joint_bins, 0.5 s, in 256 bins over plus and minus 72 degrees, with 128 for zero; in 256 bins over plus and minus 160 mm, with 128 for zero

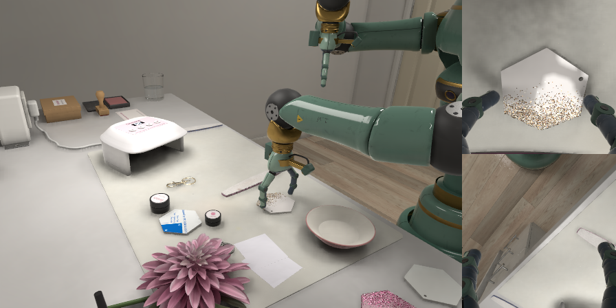R joints 89 14 -64 105 87 -115 -2, 357 18 196, 0 0 -100, 0 100 0, 83, tips 0 -49 96, 0 49 97. L joints 63 57 -65 97 72 -88 -91, 418 254 16, -1 0 -100, 61 79 -1, 61, tips 0 38 95, 0 -34 94. Torso joints 280. Camera 380 802 350, 21 -89 -41, -97 -24 2

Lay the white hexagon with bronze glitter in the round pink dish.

128 128 128 128 128 128 128 255 128 128 128 128 128 128 128 128 128 127 128 128 127 213 128 129 127 128 124 128 128
